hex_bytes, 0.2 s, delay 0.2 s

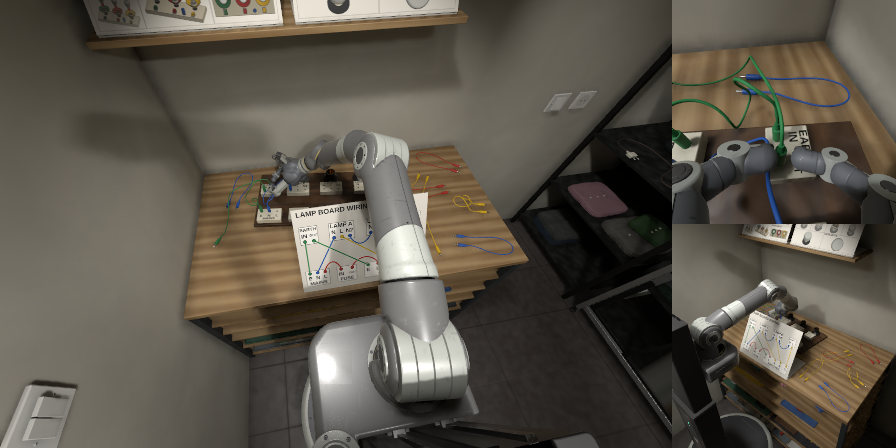R -264 797 758, -80 59 7, 8 0 100, 12, tips 0 -18 158, 30 125 157, 0 17 160, -30 125 157. Base. Head -9 55. Camera 876, 0 82 57, 100 0 0

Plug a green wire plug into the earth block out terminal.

7FD7FB7FC800800800EC9800800800800800800800800800800800800800800800800800
